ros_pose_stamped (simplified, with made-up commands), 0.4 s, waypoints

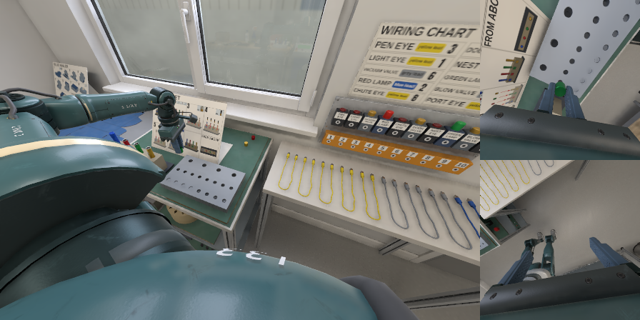R 381 -337 499, 0 0 -100, 0 -100 0, 110. L 344 560 166, 0 0 -100, -87 -49 1, 20. Base. Head 38 44. Camera 94 50 591, 57 44 -70, 61 -79 0
right_pose: {position: {x: 0.3805, y: -0.3367, z: 0.4992}, orientation: {x: -1.000, y: 0.001, z: 0.000, w: 0.000}}
right_gripper: {position: 0.1100}
left_pose: {position: {x: 0.3435, y: 0.5602, z: 0.1657}, orientation: {x: 0.864, y: -0.504, z: -0.001, w: 0.002}}
left_gripper: {position: 0.0199}
base: {forward: 0.0000, left: 0.0000, turn_left: 0.000}
head: {pan: 0.659, tilt: 0.769}

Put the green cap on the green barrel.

right_pose: {position: {x: 0.3806, y: -0.3363, z: 0.4987}, orientation: {x: -1.000, y: 0.001, z: 0.000, w: 0.000}}
left_pose: {position: {x: 0.3042, y: 0.6436, z: 0.1957}, orientation: {x: 0.967, y: -0.256, z: -0.004, w: 0.000}}
left_gripper: {position: 0.0150}
base: {forward: 0.0000, left: 0.0000, turn_left: 0.001}
head: {pan: 0.657, tilt: 0.768}
